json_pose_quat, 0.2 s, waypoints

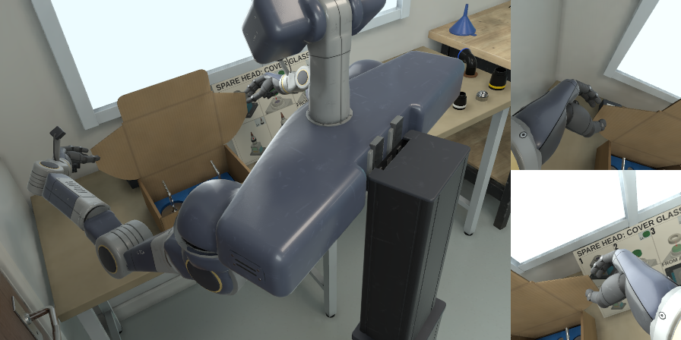R 591 -420 1109, 64 55 -53, 65 -76 0, 33, tips 15 23 124, 23 71 125, 6 71 125, -10 40 66, -21 39 59. L 780 59 1108, 9 -84 -53, -99 -11 0, 33, tips 15 -23 124, 24 -71 125, 7 -71 125, -10 -40 66, -22 -39 60. Base. Camera -278 492 1807, 55 -56 -62, -77 -63 -11
{"right": {"position": [0.591, -0.420, 1.109], "rotation": [0.167, -0.822, -0.302, -0.453], "gripper": 0.033, "thumb": [0.015, 0.023, 0.124], "index": [0.023, 0.071, 0.125], "middle": [0.006, 0.071, 0.125], "ring": [-0.010, 0.040, 0.066], "little": [-0.021, 0.039, 0.059]}, "left": {"position": [0.780, 0.059, 1.108], "rotation": [0.323, 0.651, -0.585, 0.360], "gripper": 0.033, "thumb": [0.015, -0.023, 0.124], "index": [0.024, -0.071, 0.125], "middle": [0.007, -0.071, 0.125], "ring": [-0.010, -0.040, 0.066], "little": [-0.022, -0.039, 0.060]}, "base": [0.000, 0.000, 0.000]}

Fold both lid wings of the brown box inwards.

{"right": {"position": [0.605, -0.410, 1.098], "rotation": [0.167, -0.824, -0.306, -0.447], "ring": [-0.010, 0.041, 0.066], "little": [-0.022, 0.040, 0.058]}, "left": {"position": [0.782, 0.041, 1.097], "rotation": [0.321, 0.651, -0.586, 0.361], "gripper": 0.032, "ring": [-0.010, -0.040, 0.067], "little": [-0.021, -0.039, 0.060]}}
